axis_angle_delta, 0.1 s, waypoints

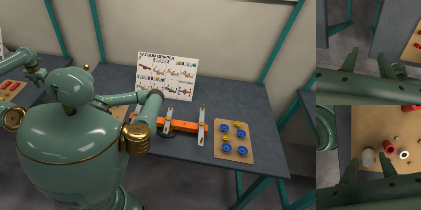R 316 23 57, 0 0 -100, 94 33 0, 47. L 391 402 242, 0 0 -100, -1 -100 0, 45. Base. Camera -360 -377 1019, 69 10 -72, 17 -99 3

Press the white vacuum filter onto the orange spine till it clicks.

right position: 0.0 0.0 -0.4; rotation: -0.66 0.14 -0.74 0.2; gripper: 2.0
left position: 0.1 0.0 0.0; rotation: -0.75 0.66 -0.02 0.5
base: 0.0 0.0 0.0
